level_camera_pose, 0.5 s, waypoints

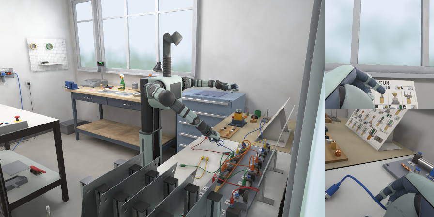R 336 584 1404, 6 84 54, 100 -2 -7, 17, tips 13 19 105, 13 60 105, 5 37 62, -8 34 55. L 574 316 1776, 4 41 -91, -88 45 16, 16, tips 13 -19 104, 13 -60 105, 5 -36 62, -8 -33 56. Base. Camera 632, 0 25 97, 100 1 0
R584646601506584554600498493017t500500500i500500500m500500500r500500500 L643579694504541409412545516016t500500500i500500500m500500500r500500500 B500500500

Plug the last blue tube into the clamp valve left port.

R589646607487588547596500528017t500499500 L644579694504542409412545517016
